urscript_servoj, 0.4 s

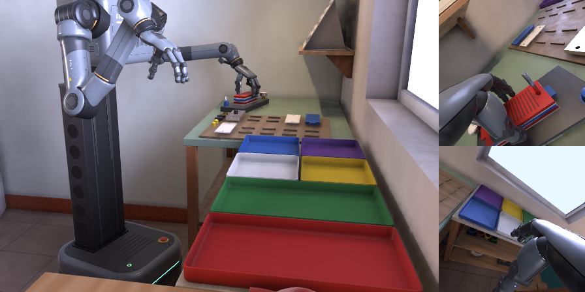R joints 11 18 -3 143 14 -115 20, 453 -247 1042, 0 0 -100, 100 0 0, 96, tips 17 -13 122, 29 106 123, 6 107 125, -18 107 121. L joints -38 43 34 118 64 -61 -13, 340 555 870, -1 -1 -100, -100 0 1, 64, tips 16 -6 124, 27 -87 125, 6 -87 125, -13 -42 58. Torso joints 666. Base. Camera 1195 -1297 1198, -46 85 -28, 88 47 0
servoj([0.1996, 0.3141, -0.0506, 2.5025, 0.2521, -2.0096, 0.3459]) # right
rq_move(0) # right
set_thumb([0.017, -0.013, 0.122]) # right
set_index([0.029, 0.106, 0.123]) # right
set_middle([0.006, 0.107, 0.125]) # right
set_ring([-0.018, 0.107, 0.121]) # right
servoj([-0.6637, 0.7484, 0.5874, 2.0678, 1.1218, -1.0686, -0.2305]) # left
rq_move(84) # left
set_thumb([0.016, -0.006, 0.124]) # left
set_index([0.027, -0.087, 0.125]) # left
set_middle([0.006, -0.087, 0.125]) # left
set_ring([-0.013, -0.042, 0.058]) # left
set_torso([0.666])
set_base([0.000, 0.000, 0.0000])

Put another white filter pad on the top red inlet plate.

servoj([-0.6711, 0.7561, 0.6098, 2.0880, 1.1331, -1.0873, -0.2165]) # left
rq_move(64) # left
set_thumb([0.016, -0.002, 0.124]) # left
set_index([0.028, -0.090, 0.125]) # left
set_middle([0.006, -0.091, 0.125]) # left
set_ring([-0.013, -0.040, 0.067]) # left
set_base([0.000, 0.000, -0.0004])
